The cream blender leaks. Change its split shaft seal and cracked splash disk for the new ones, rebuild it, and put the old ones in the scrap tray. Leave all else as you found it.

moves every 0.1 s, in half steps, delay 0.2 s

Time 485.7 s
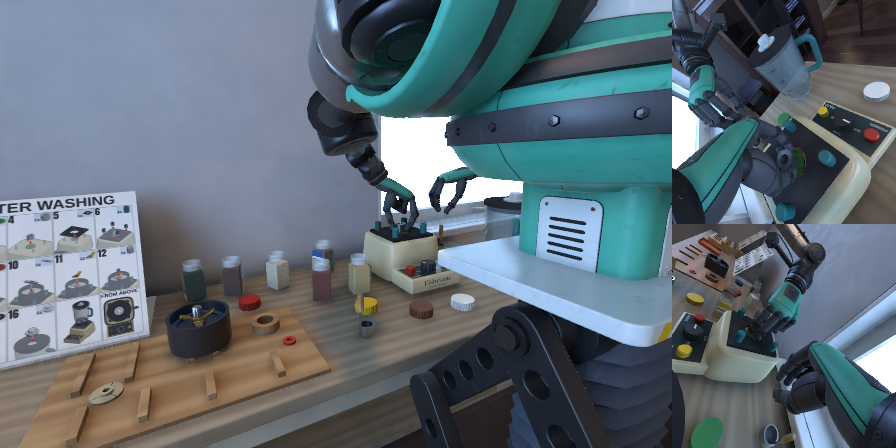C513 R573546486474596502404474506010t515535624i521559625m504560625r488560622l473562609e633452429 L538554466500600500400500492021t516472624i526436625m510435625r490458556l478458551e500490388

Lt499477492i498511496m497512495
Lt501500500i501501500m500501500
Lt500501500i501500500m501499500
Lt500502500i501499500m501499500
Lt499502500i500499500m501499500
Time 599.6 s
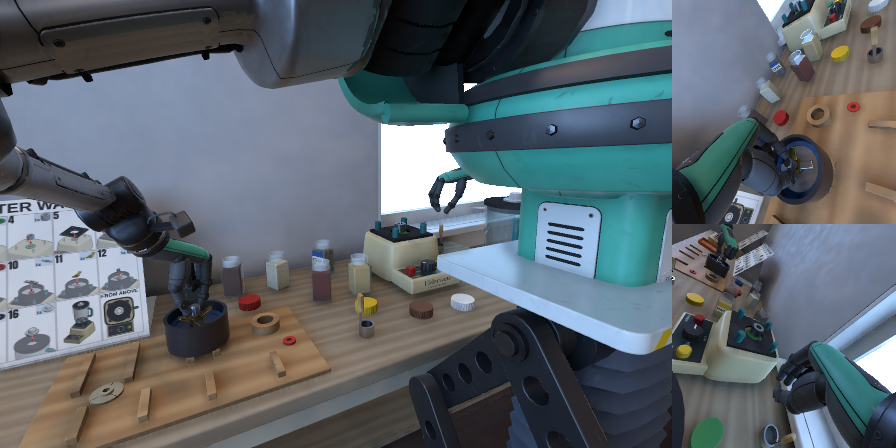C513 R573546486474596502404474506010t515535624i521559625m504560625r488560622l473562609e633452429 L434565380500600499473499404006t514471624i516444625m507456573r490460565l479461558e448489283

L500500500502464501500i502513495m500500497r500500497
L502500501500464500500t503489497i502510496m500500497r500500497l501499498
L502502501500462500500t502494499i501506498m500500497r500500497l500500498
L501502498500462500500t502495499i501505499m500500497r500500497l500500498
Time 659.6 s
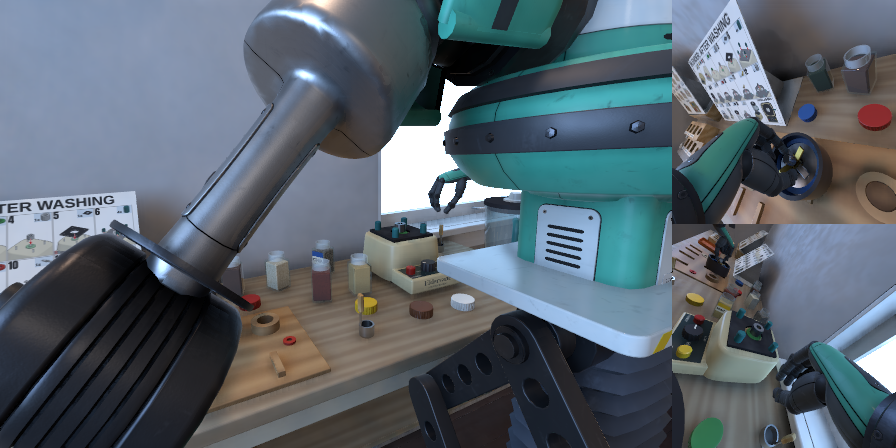C513 R573546486474596502404474506010t515535624i521559625m504560625r488560622l473562609e633453429 L435565381499600499589500455014t515474624i515433625m507456574r490460566l478461560e468522284

L498498499501546498500
L498498499500548500500
L500500500500548500500
L500500500500548500500e475454483
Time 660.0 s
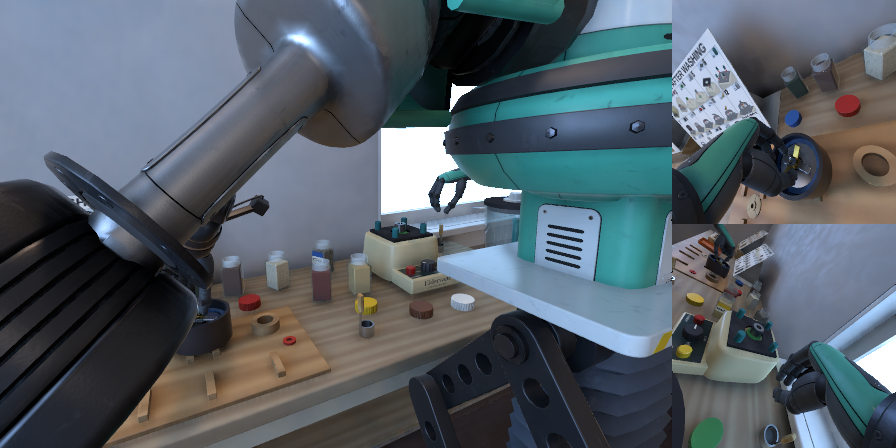C513 R573546486474596502404474506010t515535624i521559625m504560625r488560622l473562609e633453429 L435565380499600499569500428014t515474624i515433625m507456574r490460566l478461560e465514278

L499500502501546498500e473450486
L499498502501546498500
L498498499500548500500
L499500497500548500500
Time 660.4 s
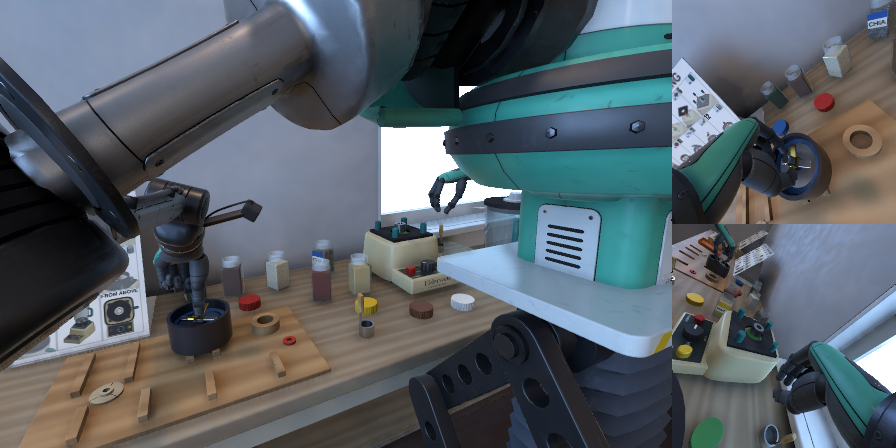C513 R573546486474596502404474506010t515535624i521559625m504560625r488560622l473562609e633452429 L435565381500600500542500409014t515474624i515433625m507456574r490460566l478461560e460504276

L500498500500548500500
L499498502500548500500
L499498502500548500500
L498500499501548498500
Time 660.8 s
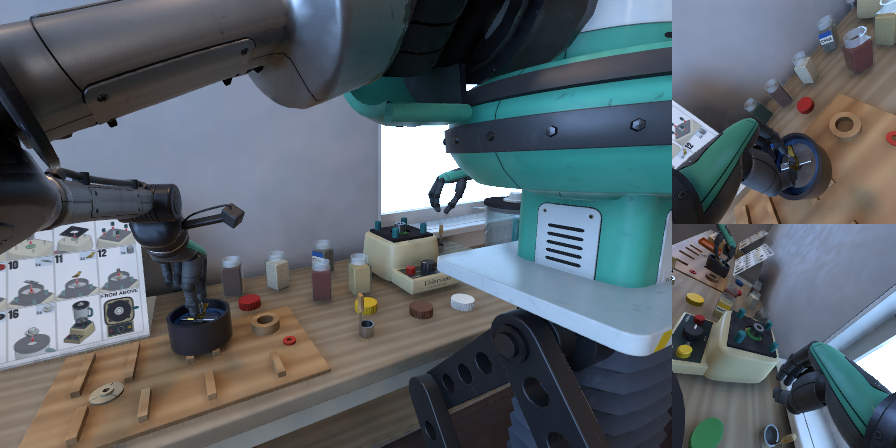C513 R573546486474596502404474506010t515535624i521559625m504560625r488560622l473562609e633453429 L435564380499600499509500400014t515474624i515433625m507456574r490460566l478461560e454496277

L501498498501548498500
L501498498498548499500
L500500500498548499500
L500500500500546500500
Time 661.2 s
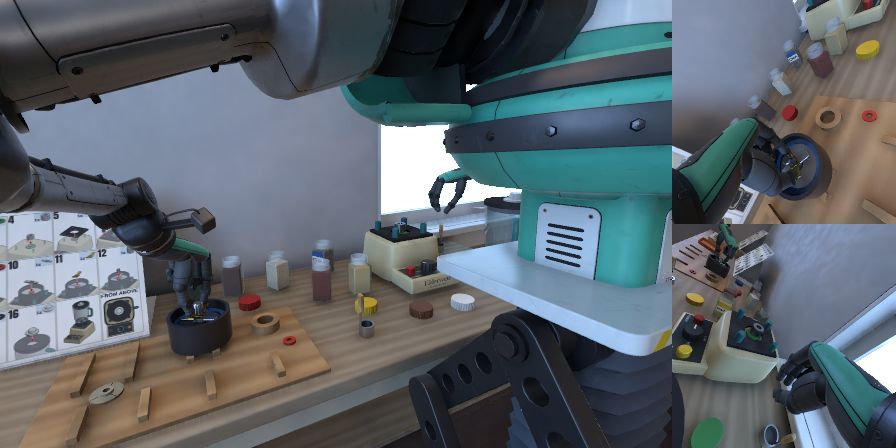C513 R573546486474596502404474506010t515535624i521559625m504560625r488560622l473562609e633452429 L434564380499600500476499403014t515474624i515433625m507456574r490460566l478461560e450493281

L500498500500546500500
L500498500500538500500
L499498502500528500500e482482526
L500500500500516500500
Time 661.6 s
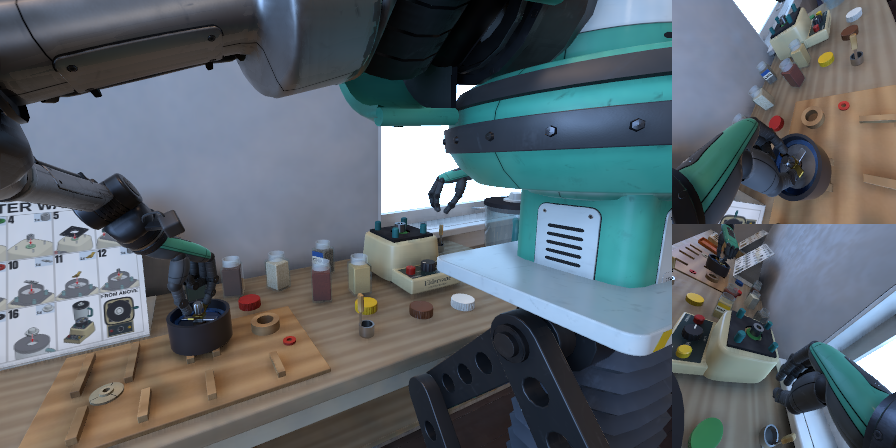C513 R573546486474596502404474506010t515535624i521559625m504560625r488560622l473562609e633452429 L434564380499600500448499415014t515474624i515433625m507456574r490460566l478461560e446491287

hold
hold
hold
Lt500495500i500504500
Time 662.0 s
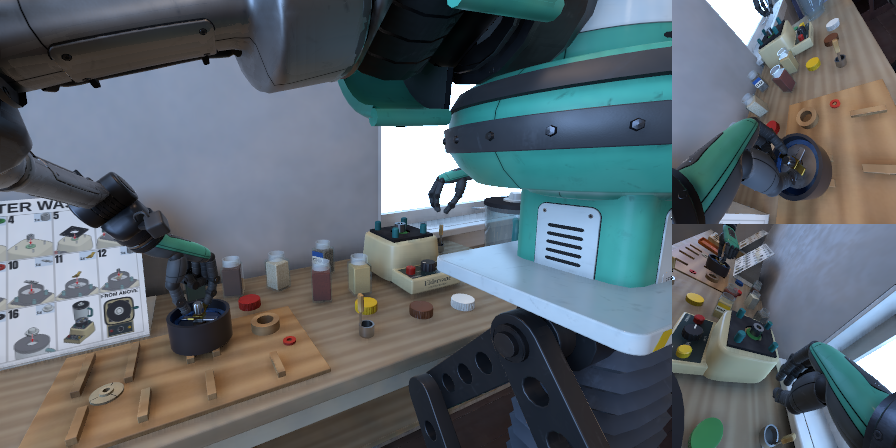C513 R573546486474596502404474506010t515535624i521559625m504560625r488560622l473562609e633452429 L434564380499600500442499419014t515474624i515433625m507456574r490460566l478461560e445489289

L502500501
Lt500495500i500504500
Lt500496500i500504500
Lt500496500i501504500
Lt500496500i501504500
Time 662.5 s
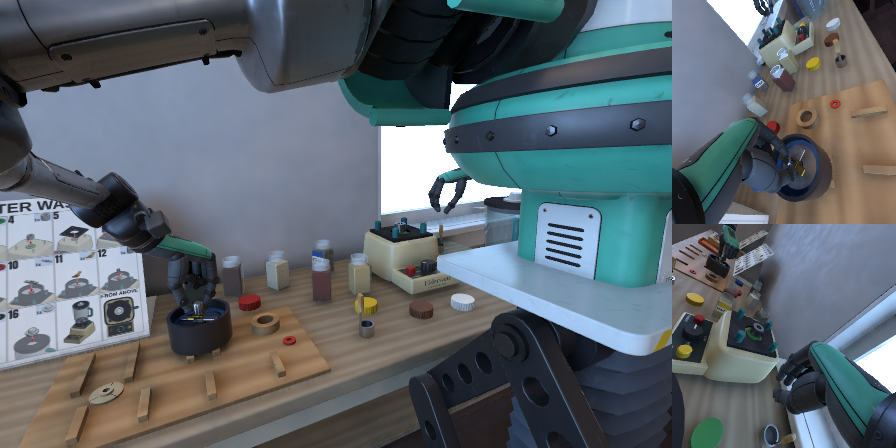C513 R573546486474596502404474506010t515535624i521559625m504560625r488560622l473562609e633452429 L434564380499600500442499419006t515468624i515438625m507456574r490460566l478461560e445489289

Lt500498499i500502499
Lt501493498i501507498m500500498r500499499l501499498
L500502500t501487496i502512496m500500497r500500497
Lt501486495i502513495m500500497r500500497l501500497
L500502500t501486495i502513495m500500497r500500497l500500497
Li502513496m500500497r500500497
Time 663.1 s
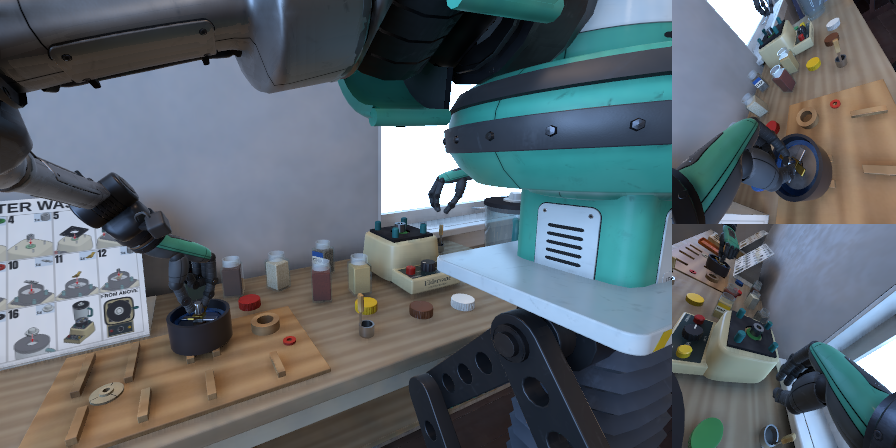C513 R573546486474596502404474506010t515535624i521559625m504560625r488560622l473562609e633452429 L434564380499600500442499419003t515466624i516440625m507456571r490460563l479461557e445489289

L500502500m500500497r500500497l501500498
Lm500500497r500500497l501499498
hold
Lm500500497r500499497l500500498
L500500500500498500500
L500502500500494500500m500500497l500499498
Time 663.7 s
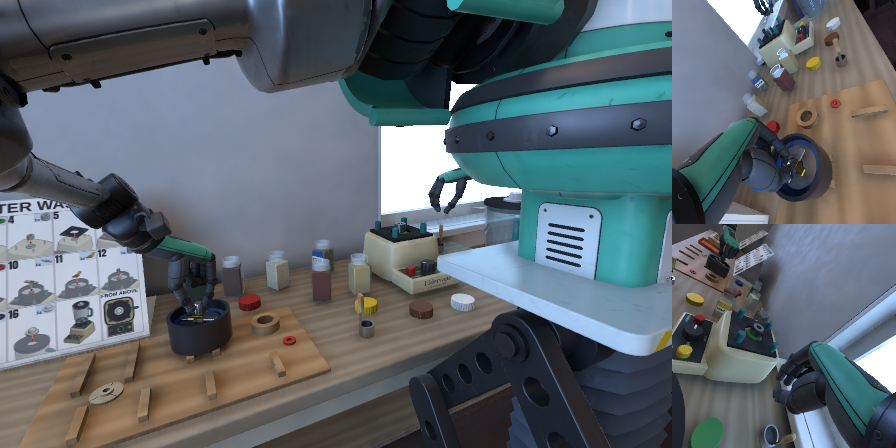C513 R573546486474596502404474506010t515535624i521559625m504560625r488560622l473562609e633452429 L434565381499600500442499419003t515466624i516440625m507456567r490460559l479460553e445489289

L500502500500484500500
L501502498500472500500m500499498r500499499l500499499
L501500498500464500500
L500500500500462500500
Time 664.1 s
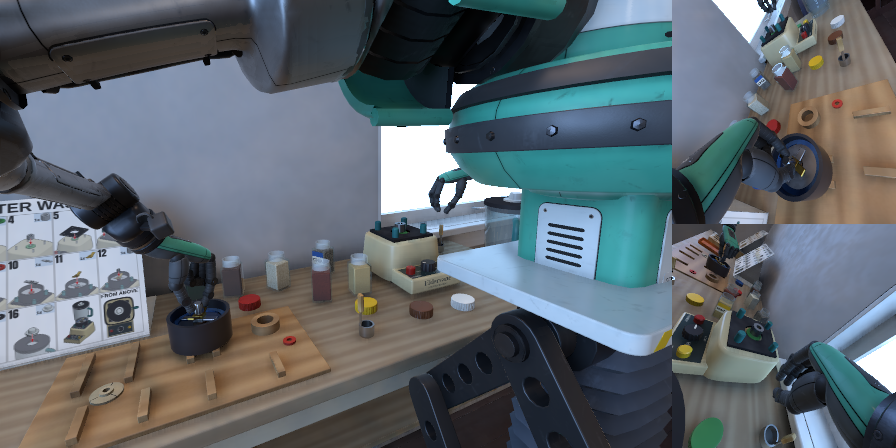C513 R573546486474596502404474506010t515535624i521559625m504560625r488560622l473562609e633452429 L434565380499600500451499413003t515466624i517440625m507455563r490459557l479459551e446490287

L500502500500460500500t503487496r499498499l500499500
L500502500500460500500t504491498i501509497
L500500500500460500500t504492498i500507497
L498500499500460500500t504491498i501509497
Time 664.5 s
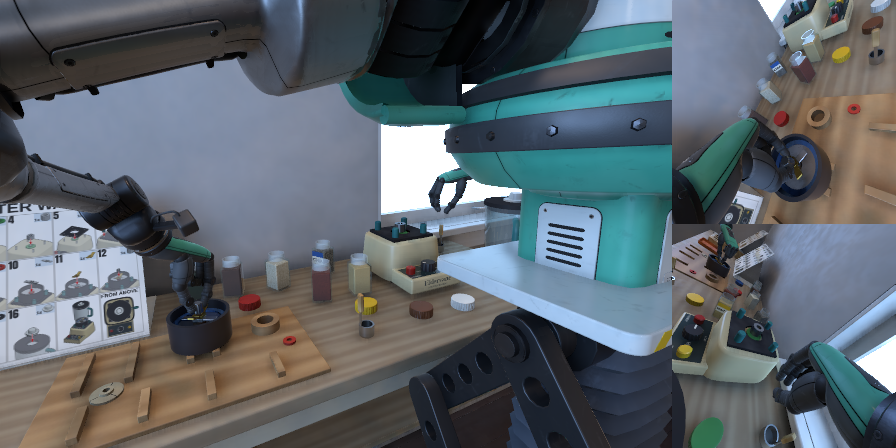C513 R573546486474596502404474506010t515535624i521559625m504560625r488560622l473562609e633453429 L435565380499600499473499404003t514466624i517440625m507455563r490457556l478458551e449492282

L499502497500460500500t503489497i501510497
L501502498500460500500t502494498i500506498
L501502498500460500500t502493498i500508498
L501502498500460500500t502492498i501510497
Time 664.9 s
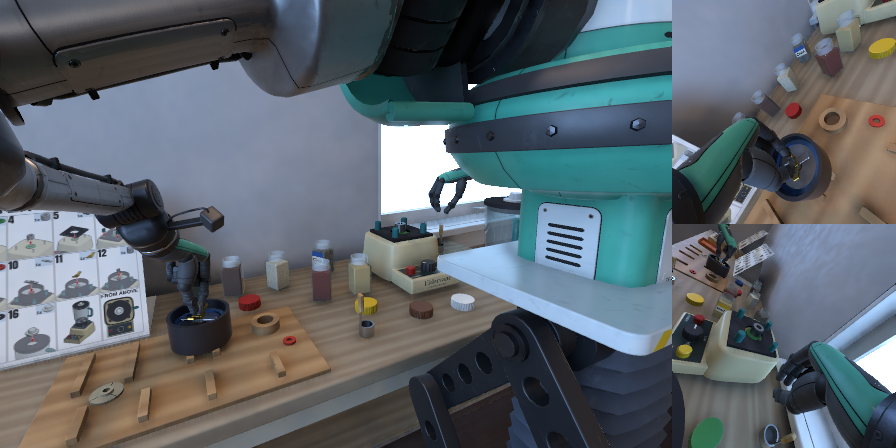C513 R573546486474596502404474506010t515535624i521559625m504560625r488560622l473562609e633452429 L435565380500600499500499400003t516465624i516439625m507455563r490457556l478458551e452493278

L500502500500460500500t503490497i502511496
L500502500500460500500t502489497i502513496
L501500498500460500500t502487496i502513496
L501500498500460500500
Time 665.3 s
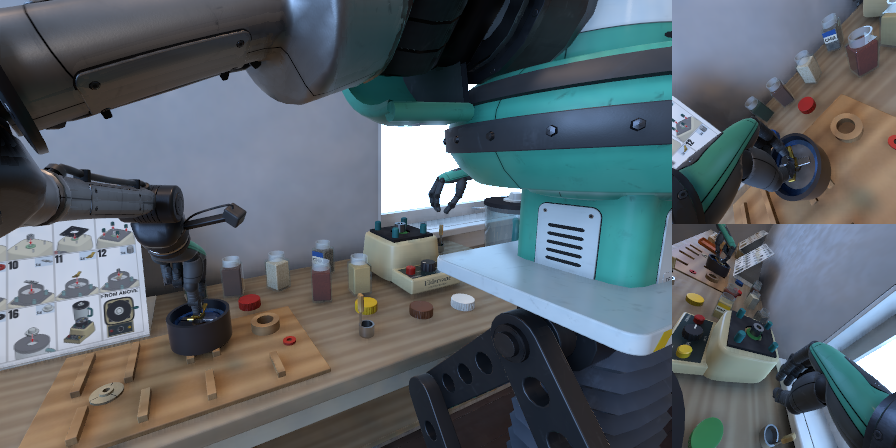C513 R573546486474596502404474506010t515535624i521559625m504560625r488560622l473562609e633452429 L435565380500600499528500404003t516465624i516440625m507455563r490457556l478458551e456499276

L500502500499462502500i502514495
L500502500499462502500
L500502500502460501500t503489497i502512496
L499502497502460501500t502488496i502513496
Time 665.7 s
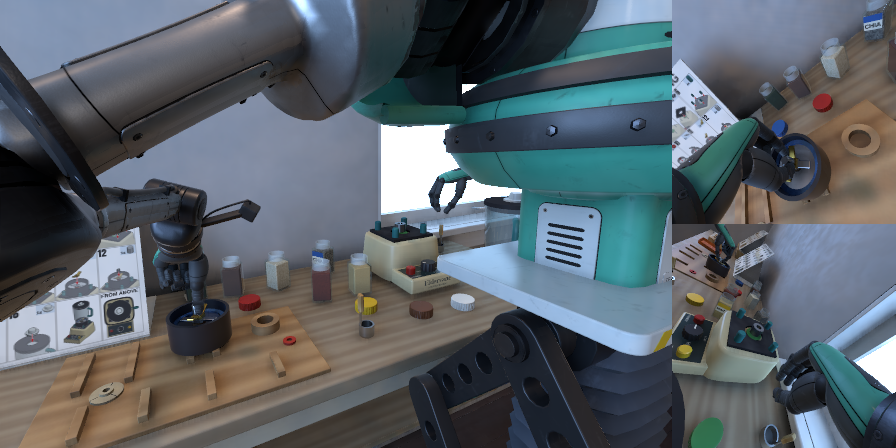C513 R573546486474596502404474506010t515535624i521559625m504560625r488560622l473562609e633452429 L435565381500600499553500415003t516465624i516440625m507455563r490457556l478458551e460506277

L501502498500460500500t502487496
L501502498500460500500
L500500500500460500500t502488496i502514495
L500502500500462500500
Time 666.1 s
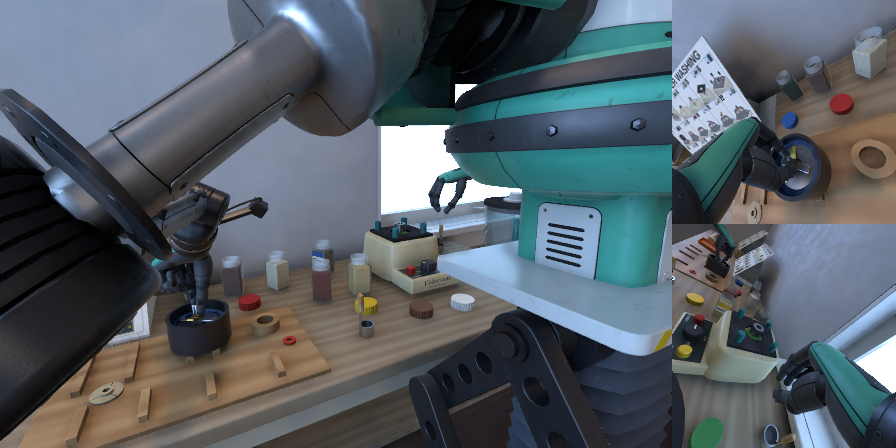C513 R573546486474596502404474506010t515535624i521559625m504560625r488560622l473562609e633452429 L435565380500600500575500433002t516465624i516440625m507455563r490457556l478458551e464514279

L500502500498462499500
L501502498498460499500
L501500498499460502500
L501502498499460502500
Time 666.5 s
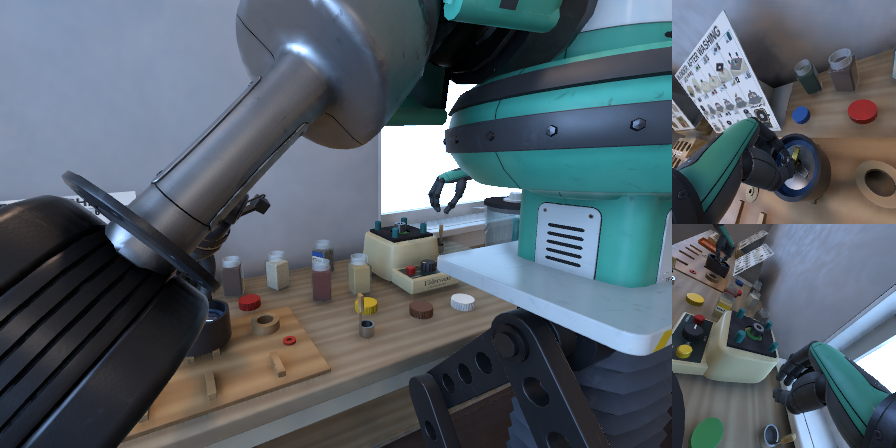C513 R573546486474596502404474506010t515535624i521559625m504560625r488560622l473562609e633452429 L435565381500600500590500456002t516465624i516440625m507455563r490457556l478458551e467521285

L500502500500462500500
L500502500500462500500
L500502500500460500500
L500502500500460500500
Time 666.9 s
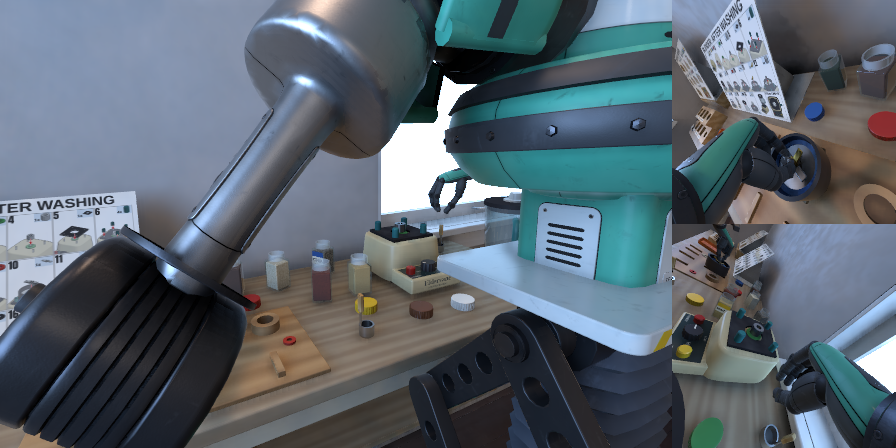C513 R573546486474596502404474506010t515535624i521559625m504560625r488560622l473562609e633452429 L435565381499600500598501483002t516465624i516440625m507455563r490457556l478458551e470527292

L501502498500462500500
L501500498500462500500
L501502498498468499500
L500502500498478499500
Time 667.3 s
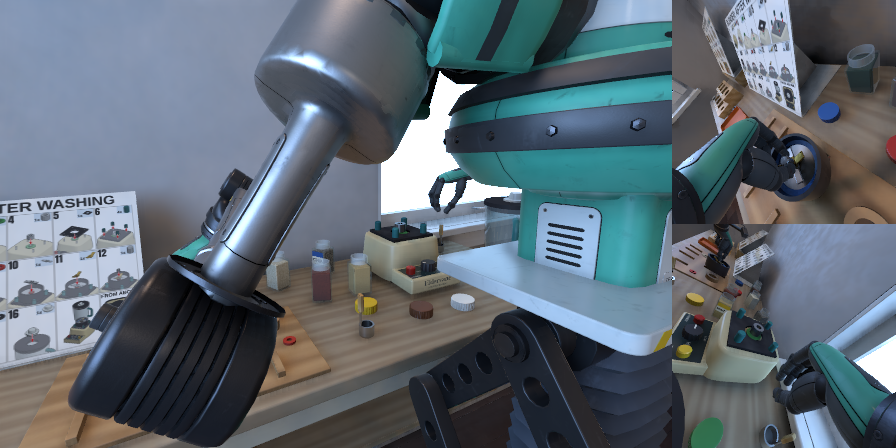C513 R573546486474596502404474506010t515535624i521559625m504560625r488560622l473562609e633452429 L435565380499600500599501514002t516465624i516440625m507455563r490457556l478458551e473532300

L500502500500488500500
L500502500500494500500
hold
hold
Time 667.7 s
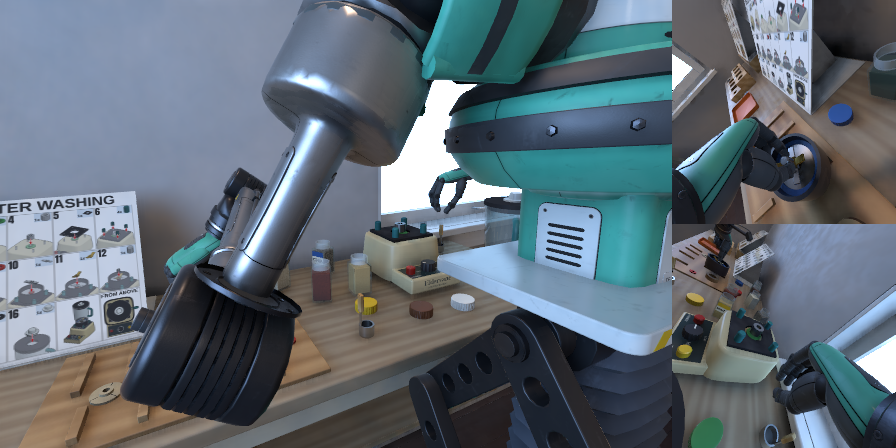C513 R573546486474596502404474506010t515535624i521559625m504560625r488560622l473562609e633452429 L435565381499600500597501524002t516465624i516440625m507455563r490457556l478458551e474534304

Lt501491497i502510497
Lt500497499i500503499
Lt500501500i500499500
Lt500501500i500499500
Lt500502500i500499500
Lt500502500i499498500
Lt500506500i499495500m500500502r500501501l500501501
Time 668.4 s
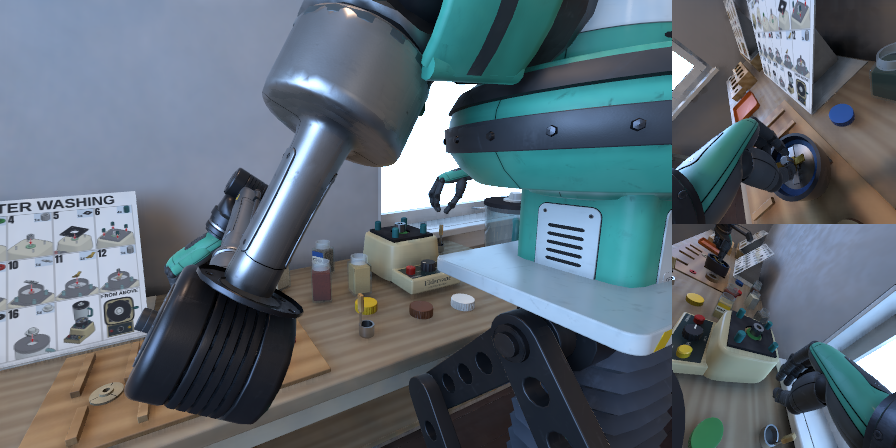C513 R573546486474596502404474506010t515535624i521559625m504560625r488560622l473562609e633453429 L435565381499600500597501525005t516467624i516438625m507455563r490457556l478458551e474534304

Li500495500r500501502l500500503
Li500497500m500501507r500502506l500501504
Lm500503506r500501504l501502506
Lt500501500m499501506r500501507l501503504
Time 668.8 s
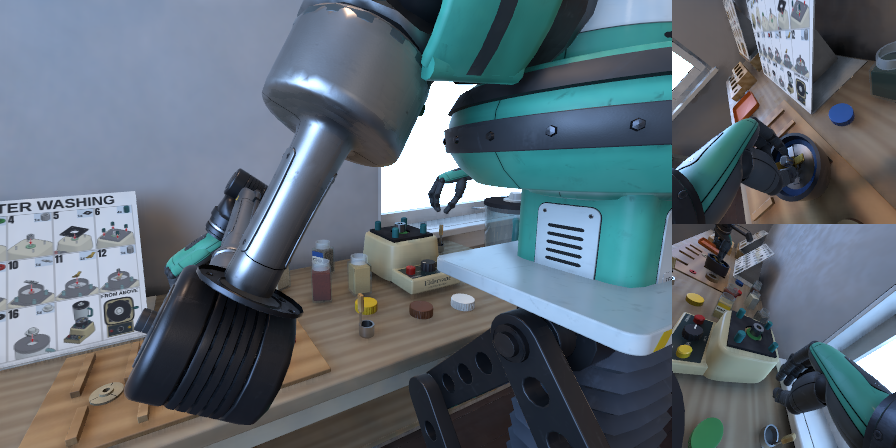C513 R573546486474596502404474506010t515535624i521559625m504560625r488560622l473562609e633452429 L435565381499600500597501525013t516472624i515433625m507455565r490458557l478458553e474534304

Lm499500505l500500502
L500498500500502500500r500501503l500500502
L500498500500506500500r500500501
L500498500500514500500r500500501
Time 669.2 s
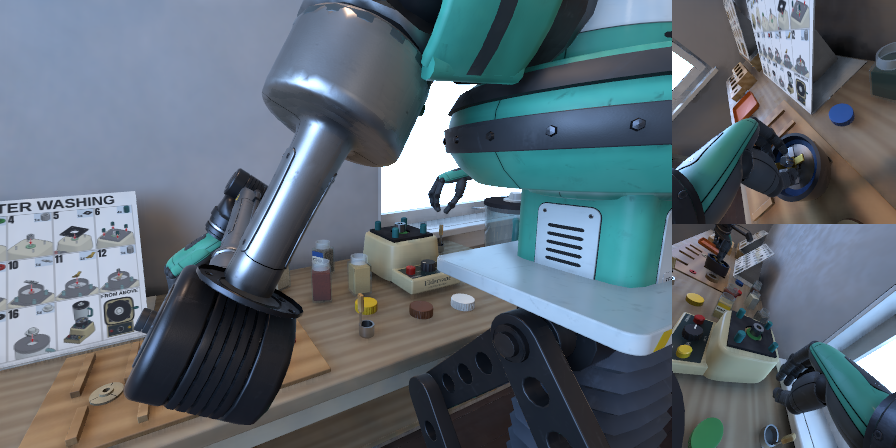C513 R573546486474596502404474506010t515535624i521559625m504560625r488560622l473562609e633452429 L435565381499600500597501525013t516473624i515433625m506457573r490459565l478460558e474534304

L501498498500526500500
L501498498500538500500
L500498500500544500500
L500500500500546500500
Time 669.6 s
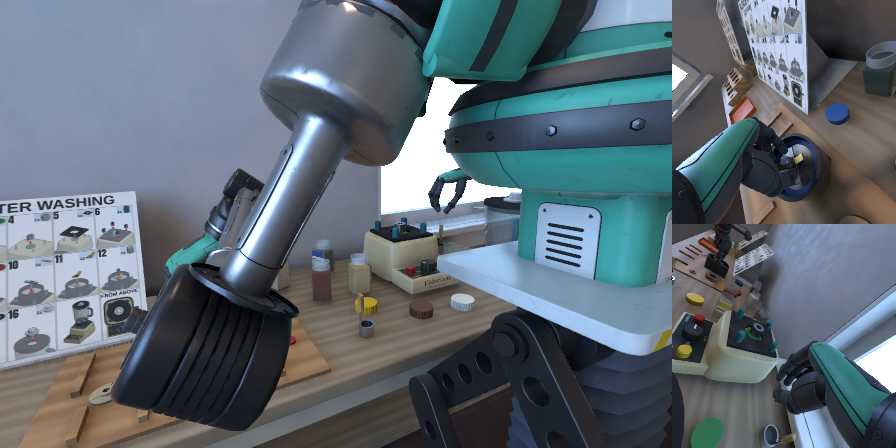C513 R573546486474596502404474506010t515535624i521559625m504560625r488560622l473562609e633452429 L435565381499600500599501512013t516473624i515433625m506457574r490460566l478461559e472531299

L500500500500548500500
L500498500500548500500
L500498500500548500500e480462455
L500498500501548498500e481460458
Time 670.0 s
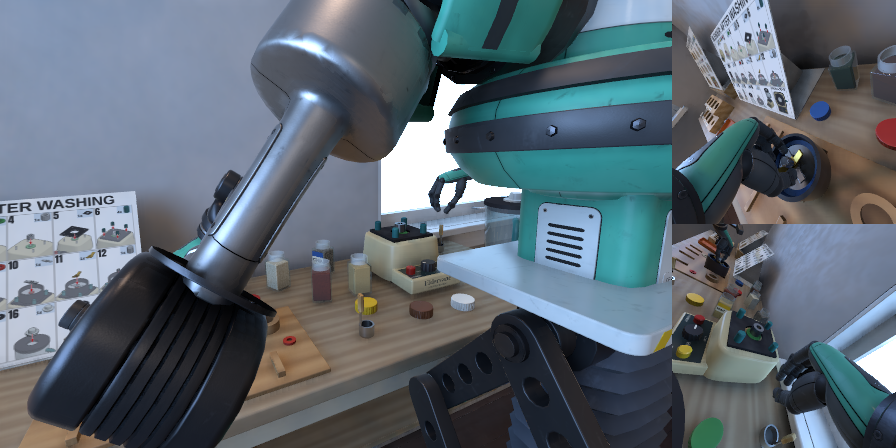C513 R573546486474596502404474506010t515535624i521559625m504560625r488560622l473562609e633453429 L435565380499600499598501479013t516473624i515433625m506457574r490460566l478461559e470526289

L500500500501548498500e483460461
L499498502500548500500
L499500502500548500500
L498500499500546500500
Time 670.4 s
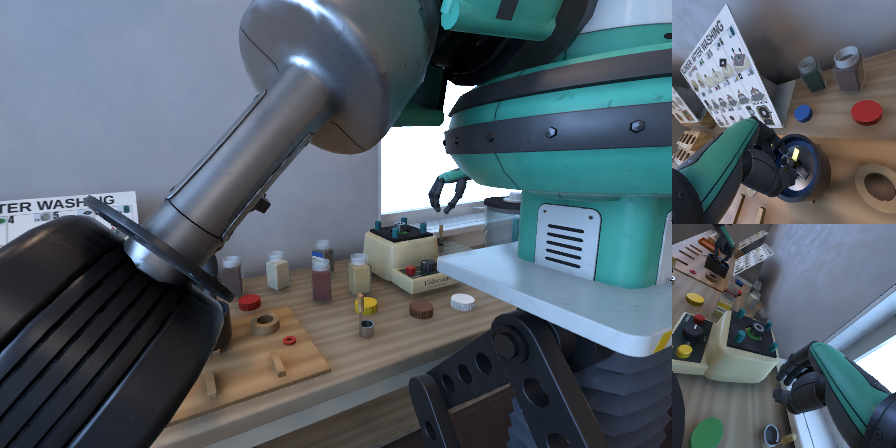C513 R573546486474596502404474506010t515535624i521559625m504560625r488560622l473562609e633453429 L435565381500600499585500448013t516473624i515433625m506457574r490460566l478461559e466518282

L498498499501546498500
L500498500501548498500
L499498502500548500500
L500498500500548500500
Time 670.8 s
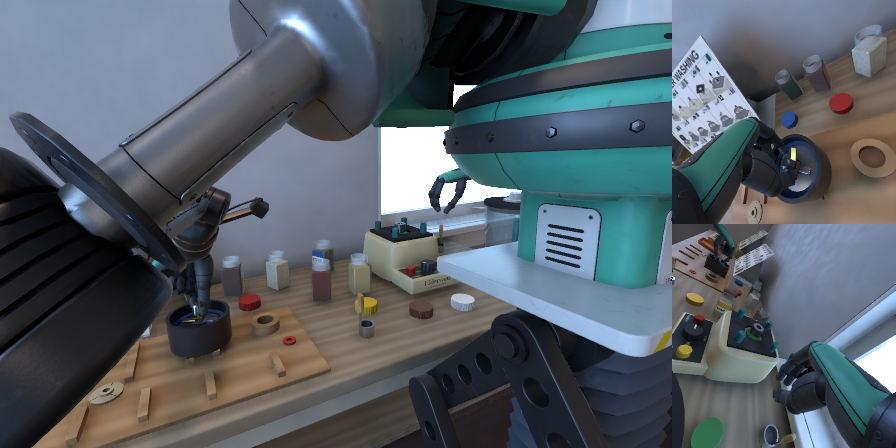C513 R573546486474596502404474506010t515535624i521559625m504560625r488560622l473562609e633453429 L435565380500600499563500423013t516473624i515433625m506457574r490460566l478461559e462509277

L498498499500546500500
L498500499501546498500
L497500501501548498500
L500500500500548500500
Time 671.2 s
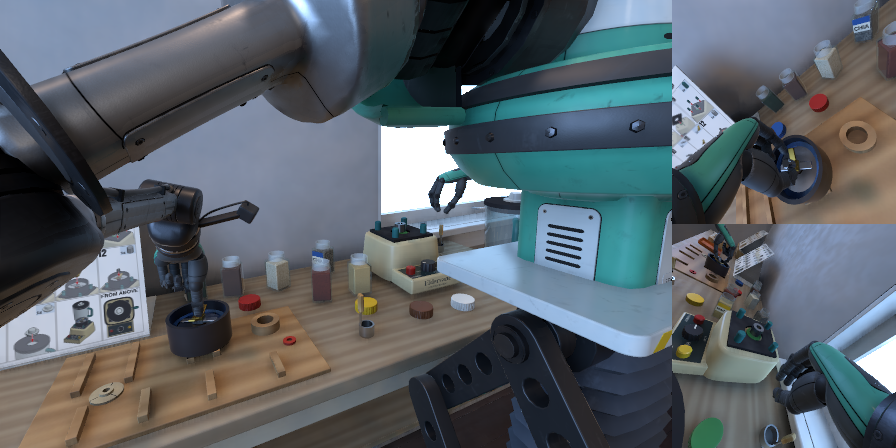C513 R573546486474596502404474506010t515535624i521559625m504560625r488560622l473562609e633453429 L435565380499600499530500405013t516473624i515433625m506457574r490460566l478461559e457501276

L502498501500548500500
L503500499500548500500
L500498500500548500500
L500500500498548499500
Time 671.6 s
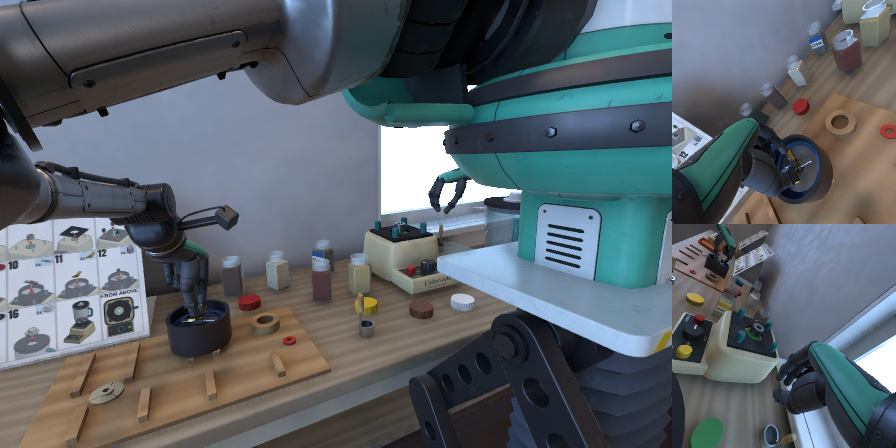C513 R573546486474596502404474506010t515535624i521559625m504560625r488560622l473562609e633453429 L435565380499600500501500400013t516473624i515433625m506457574r490460566l478461559e452494278

L499498502498548499500e475482529
L500498500500548500500e477482530
L500498500501546498500
L500498500501544498500
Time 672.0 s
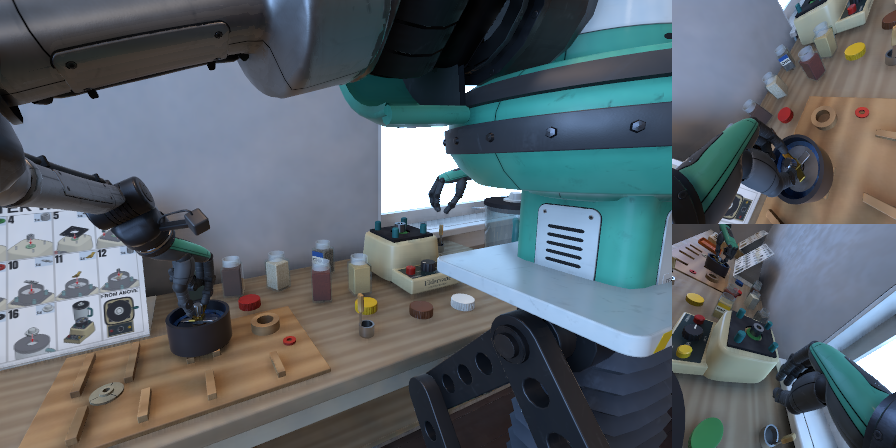C513 R573546486474596502404474506010t515535624i521559625m504560625r488560622l473562609e633453429 L435565380499600499468499405013t516473624i515433625m506457574r490460566l478461559e448491284

L498500499500534500500
L498500499500522500500
L500500500498510499500
L500500500
